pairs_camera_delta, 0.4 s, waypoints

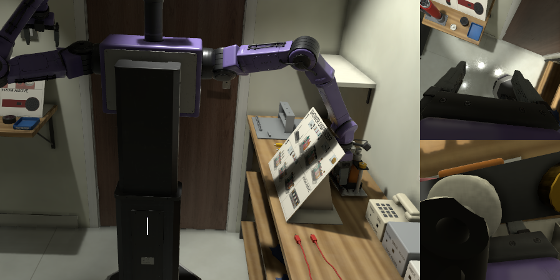R 496 142 1644, 6 91 42, 6 42 -91, 54. L -649 -383 1671, -20 64 74, 97 2 24, 94. Base. Camera 828, 5 -91 -41

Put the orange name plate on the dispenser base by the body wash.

R: position x=-2 y=-32 z=-15 rotation rx=+0.3 ry=+0.3 rz=-0.3 grip=-4 | L: position x=+0 y=+0 z=+0 | base forward=+0 left=+0 turn_left=+0.0
